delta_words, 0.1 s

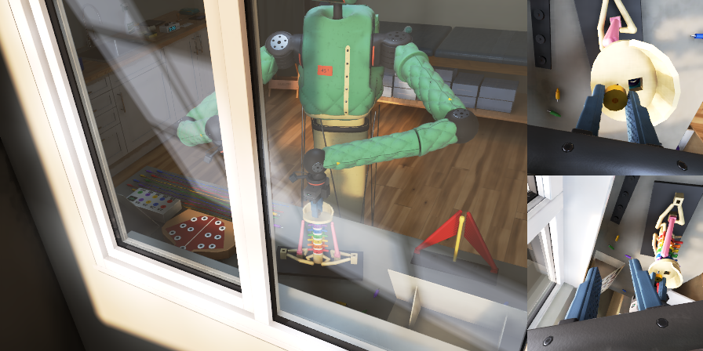R -122 902 1400, 39 85 -35, -2 38 92, 34. L 117 1063 1435, 0 100 0, 53 0 85, 25. Base. Camera 2097, -4 53 85, 100 7 0

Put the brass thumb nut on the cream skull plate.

R right 0 L right 1 down 3 close 25 B500500500
